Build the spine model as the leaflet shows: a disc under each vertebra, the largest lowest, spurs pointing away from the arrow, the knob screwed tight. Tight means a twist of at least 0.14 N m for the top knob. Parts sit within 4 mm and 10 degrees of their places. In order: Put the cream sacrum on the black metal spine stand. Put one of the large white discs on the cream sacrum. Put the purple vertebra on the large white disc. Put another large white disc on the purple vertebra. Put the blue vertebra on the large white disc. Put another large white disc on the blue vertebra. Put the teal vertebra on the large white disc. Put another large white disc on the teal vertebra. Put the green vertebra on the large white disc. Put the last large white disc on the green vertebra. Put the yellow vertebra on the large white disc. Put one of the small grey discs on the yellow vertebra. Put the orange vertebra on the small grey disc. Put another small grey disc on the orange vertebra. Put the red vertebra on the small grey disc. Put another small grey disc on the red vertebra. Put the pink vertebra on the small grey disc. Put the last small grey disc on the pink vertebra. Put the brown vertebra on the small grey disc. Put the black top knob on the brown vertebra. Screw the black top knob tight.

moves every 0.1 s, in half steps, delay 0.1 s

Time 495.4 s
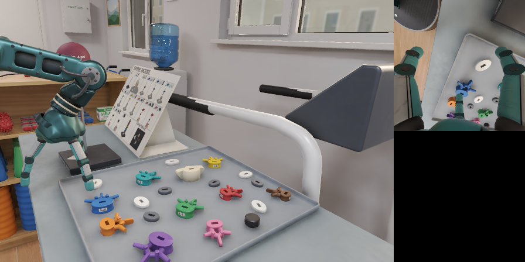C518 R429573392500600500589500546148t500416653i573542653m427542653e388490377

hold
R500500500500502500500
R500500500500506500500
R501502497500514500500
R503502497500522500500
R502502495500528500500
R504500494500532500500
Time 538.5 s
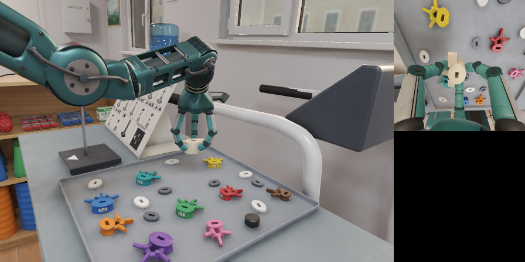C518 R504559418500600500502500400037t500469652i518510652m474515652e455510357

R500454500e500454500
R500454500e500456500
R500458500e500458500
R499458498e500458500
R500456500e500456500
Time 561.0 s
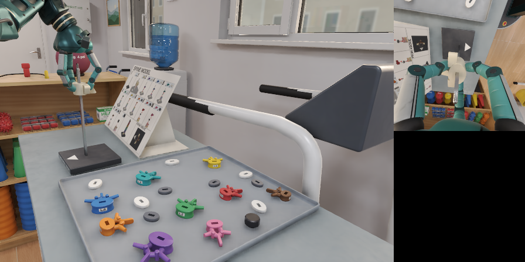C518 R419529442501600501403501478037t500470651i518510652m474515652e402491375

R500510500i490487493m512489495
R500510500i490487493m512490495
R500508500t500513495i490487494m512490495
R502506499i490487494m512490495
Ri490487494m512490495
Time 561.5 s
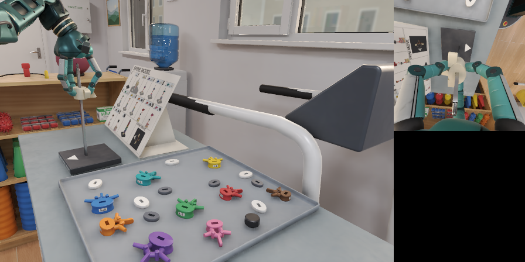C518 R419532442501600501403501478037t500470651i518510651m474515652e402492374

Ri489487493m512490494
R500500500i489487493m512490494
Ri489487493m512490495
Ri489487493m512490495
Ri489487493m512490495
Ri489487493m512490495
Ri489487493m512490495
Rt500508497i493492496m508493497
Rt500502499i498498499m502498499
Rt500499500i501500500m499500500
Rt500499500i501501500m499501500
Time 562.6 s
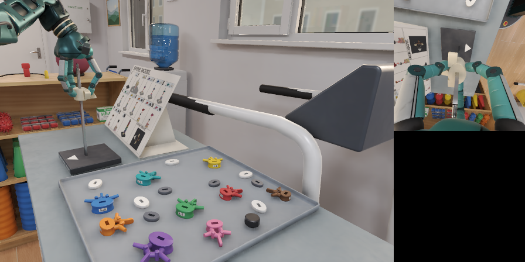C518 R419532442501600501403501478039t500469651i519511652m474515652e402492374

Rt500498500i502501500m498501500
Rt500498500i502501500m498501500
Rt500493500i508505500m494503500
Rt500487501i516509501m490506500
Rt500490501i515509501m492505500
Rt500495501i511506500
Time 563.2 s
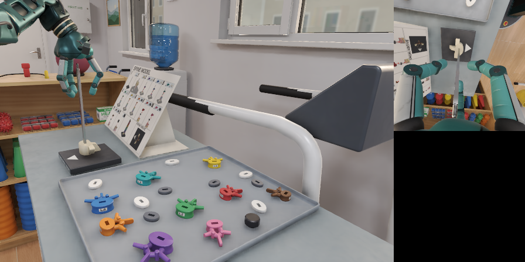C518 R419532442501600501403501478055t500461652i527515652m468519653e402492374

hold
Rt500501500
hold
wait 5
R500490500t500504500i497498500m503498500
R500476500t500504499i496497499m505497499
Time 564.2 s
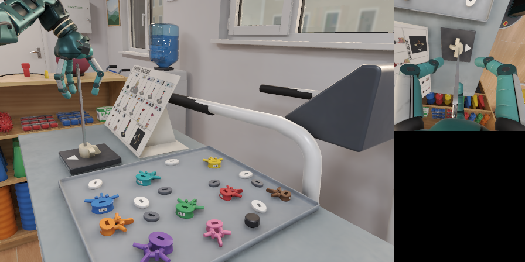C518 R419532442501600501403501478070t500457653i537522652m463522653e402492374

R502454499t500502500i498499500m502499500
R503436497t500503499i496498499m504498499
R506418500t500508499i491495498m509495498
R515412501t500502500i497499500m503498500
R539422502499500503500t500498501i502501501m498501501
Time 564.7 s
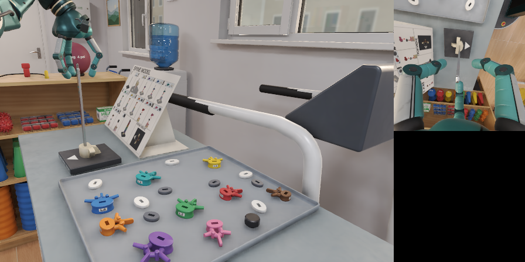C518 R420516442501600501403502478053t500464652i530517651m470517651e402488377

R566444500497498503500
R588472501498490501500
R599494501500480500500m498501500
R599508501500478500500
R599512501500478500500
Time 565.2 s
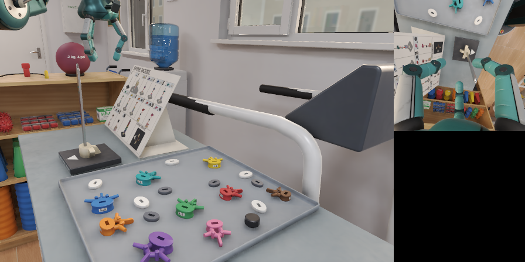C518 R440507442500600500405500469061t500461653i533519652m466519653e412482380

R595514502500480500500
R595520502502480499500
R593526503502482499500
R595530502502482499500
R591532502502482499500
